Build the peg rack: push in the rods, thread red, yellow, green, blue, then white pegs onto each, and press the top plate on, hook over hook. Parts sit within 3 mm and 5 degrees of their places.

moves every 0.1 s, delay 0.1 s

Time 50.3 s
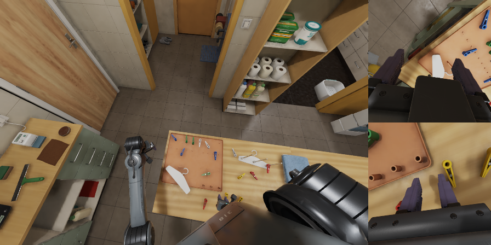C566 R565745219512593534594500466033e608641227 L442697286500600500586500551094e459650198

R448502476
R459501482501500500500
R472501489501500500500e471504489
R487500494
R496500498
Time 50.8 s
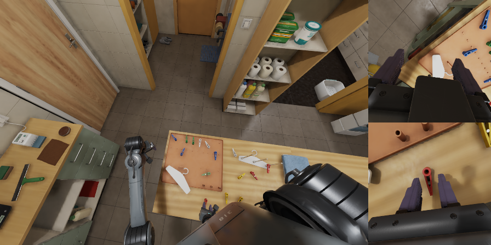C566 R537746207513592536594500466033e584646214 L442697286500600500586500551094e459650198

hold
hold
R502509504
R504519508
R504521510
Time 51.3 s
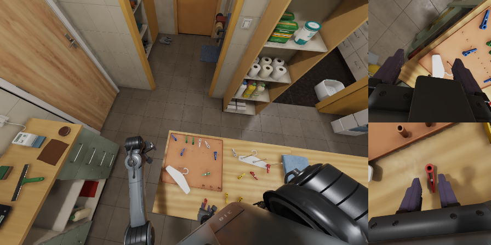C566 R536748207513592536594500466033e583646214 L442697286500600500586500551094e459650198

R503518507
R502515506
R502512505
R501506503
hold
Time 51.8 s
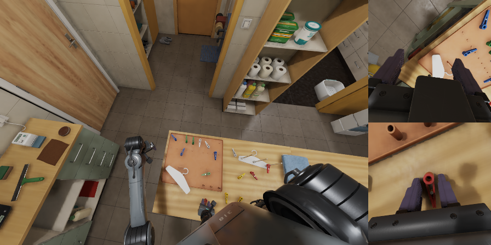C566 R538757211513592536594500465033e581647215 L442697286500600500586500551094e459650198

hold
R500500500500500500476
hold
hold
hold
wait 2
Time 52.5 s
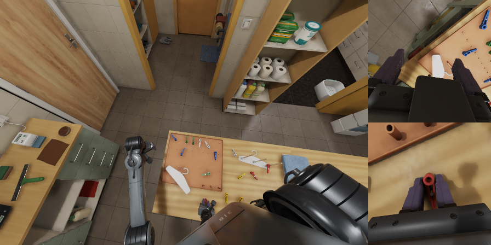C566 R538758211513592536594500465019e581647215 L442697286500600500586500551094e459650198

hold
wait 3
R504487502
R510475507
R528474517499499500500
R543476528
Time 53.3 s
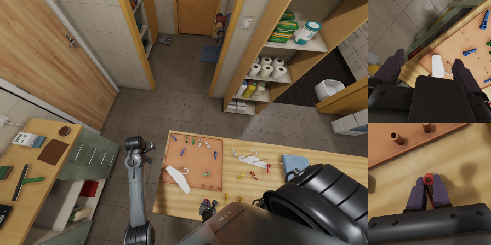C566 R540752212513592536594500465018e587647218 L442697286500600500586500551094e459650198

R552477534499499500500
R553478534e556478539
R553478534499499501500
R553478535498499501500
R553479534
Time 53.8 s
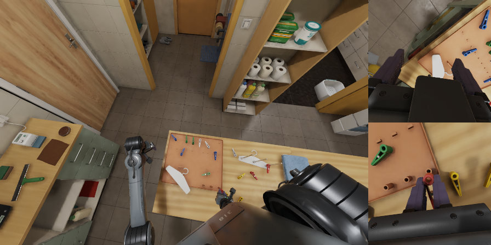C566 R566740229512593534594500467018e616637236 L442697286500600500586500551094e459650198

R552479534499500501500
R552478533498500501500
R552478534498499501500
R552478533498499500500
R552478533498499500500
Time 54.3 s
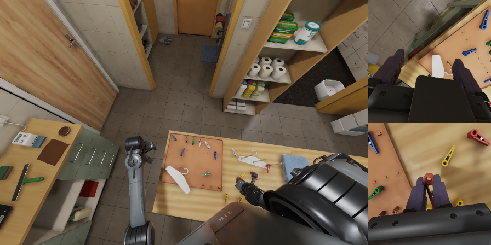C566 R593729246510595531595500468018e638612258 L442697286500600500586500551094e459650198

R552479533
R552479534498500501500
R551478533498500501500
R549479532498499500500
R538484524
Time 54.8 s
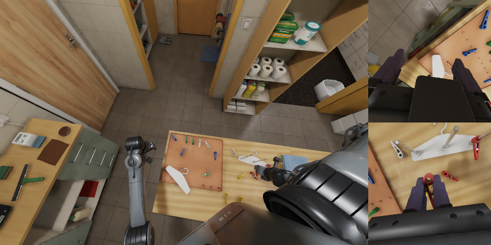C566 R624716266509596528595500469018e643583277 L442697286500600500586500551094e459650198

R526489517499500500500
R514495508
R504498503
R500500500
hold
